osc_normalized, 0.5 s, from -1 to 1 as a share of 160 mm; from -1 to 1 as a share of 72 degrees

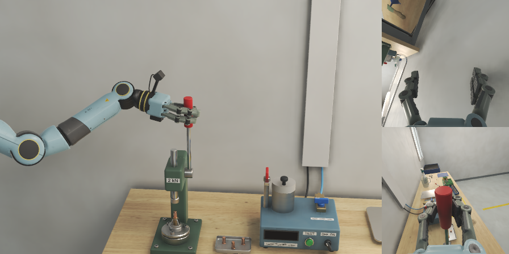R 695 -635 428, 57 -80 -18, -82 -57 -4, 10. L 289 172 160, 81 -21 -54, 11 97 -21, 104. Camera -386 -1980 1084, 57 73 -37, 78 -62 -1

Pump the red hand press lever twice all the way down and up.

[-0.436, -0.448, -0.247, 0.305, -0.304, 0.000, 0.99, 0.001, -0.002, 0.000, 0.000, 0.000, 0.000, -1.00]
